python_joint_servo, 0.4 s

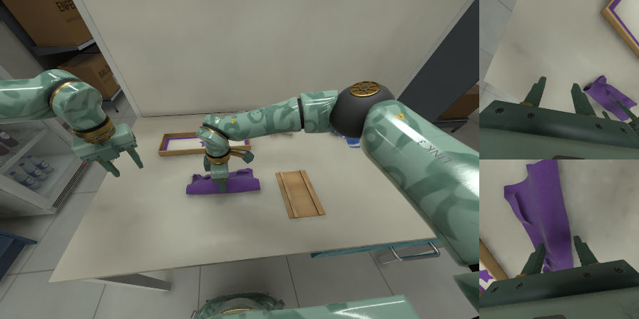R joints 101 4 -110 83 -110 83 -36, 481 21 849, 0 0 -100, -100 0 0, 56. L joints 125 52 -122 108 -105 89 -131, 482 279 951, 0 0 -100, 42 -91 -1, 50. Torso joints 278. Base. Head -6 49. Camera 169 -7 1310, 66 -6 -75, -10 -100 0
right.servo_j([1.770, 0.078, -1.926, 1.455, -1.921, 1.449, -0.630])
right.gripper.move(0.056)
left.servo_j([2.175, 0.911, -2.122, 1.877, -1.837, 1.562, -2.295])
left.gripper.move(0.050)
torso.move(0.278)
base.move(0.000, 0.000, 0.000)
head.move(-0.097, 0.850)

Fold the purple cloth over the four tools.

right.servo_j([1.740, 0.069, -1.941, 1.433, -1.936, 1.425, -0.624])
right.gripper.move(0.088)
